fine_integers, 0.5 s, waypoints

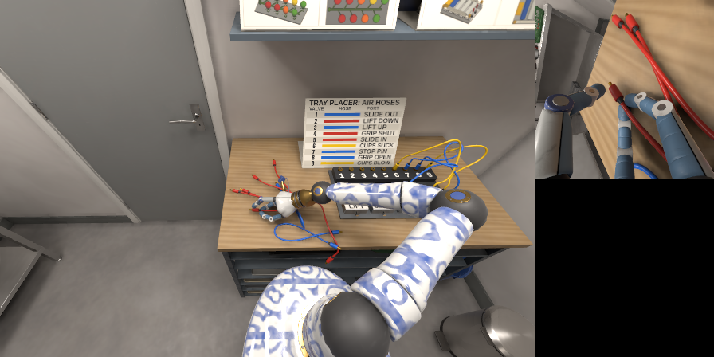R 454 172 21, 11 78 -61, -8 -61 -79, 21, tips 0 -38 149, 8 4 147, -7 4 147. Base. Head 0 50. Camera 17 151 734, 64 0 -77, 0 -100 0
45383,17246,2082,-22243,1426,-759,2087,0,-3850,14854,765,414,14655,-706,399,14662,0,0,0,2,8729

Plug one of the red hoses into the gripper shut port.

45380,17245,2082,-22243,1426,-757,813,0,-1947,14685,724,348,14625,-630,327,14692,1,4,0,0,8728
